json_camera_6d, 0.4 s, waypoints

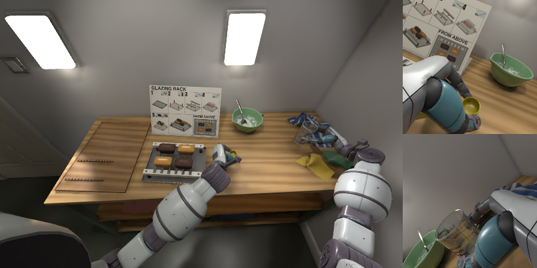R 552 -1 817, -84 -9 54, 46 -65 61, 56, tips 21 18 153, 33 95 155, 9 94 154. L 156 104 777, 67 17 72, 48 64 -60, 16, tips 23 -31 153, 23 -82 154, 9 -54 85. Base. Camera 726, 0 -68 -73
{"right": {"position": [0.552, -0.001, 0.817], "rotation": [-0.301, -0.754, -0.584, 0.457, -0.651, 0.605], "gripper": 0.056, "thumb": [0.021, 0.018, 0.153], "index": [0.033, 0.095, 0.155], "middle": [0.009, 0.094, 0.154]}, "left": {"position": [0.156, 0.104, 0.777], "rotation": [0.564, -0.749, -0.347, 0.483, 0.641, -0.597], "gripper": 0.016, "thumb": [0.023, -0.031, 0.153], "index": [0.023, -0.082, 0.154], "middle": [0.009, -0.054, 0.085]}, "base": [0.000, 0.000, 0.000]}

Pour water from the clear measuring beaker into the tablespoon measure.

{"right": {"position": [0.522, -0.039, 0.832], "rotation": [-0.456, -0.660, -0.597, 0.397, -0.752, 0.527], "gripper": 0.041, "thumb": [0.022, 0.034, 0.151], "index": [0.033, 0.085, 0.154], "middle": [0.009, 0.087, 0.152]}, "left": {"position": [0.185, 0.049, 0.804], "rotation": [0.612, -0.720, -0.327, 0.449, 0.657, -0.606], "gripper": 0.001, "thumb": [0.024, -0.036, 0.152], "index": [0.023, -0.078, 0.154], "middle": [0.009, -0.054, 0.085]}, "base": [0.000, 0.000, 0.000]}
